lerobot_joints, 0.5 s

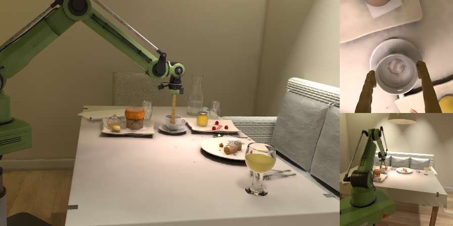R joints 39 48 124 1 89 19, 707 -534 68, 0 0 -100, 85 53 0, 91. Torso joints 180. Camera -790 -1472 499, 82 53 -22, 55 -83 6
{"j1.pos": 39.0, "j2.pos": 47.6, "j3.pos": 124.4, "j4.pos": 0.6, "j5.pos": 89.3, "j6.pos": 19.1, "grip.pos": 95, "t1.pos": 180.0}

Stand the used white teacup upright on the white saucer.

{"j1.pos": 39.0, "j2.pos": 47.9, "j3.pos": 124.8, "j4.pos": 0.6, "j5.pos": 89.3, "j6.pos": 19.1, "grip.pos": 82, "t1.pos": 180.0}
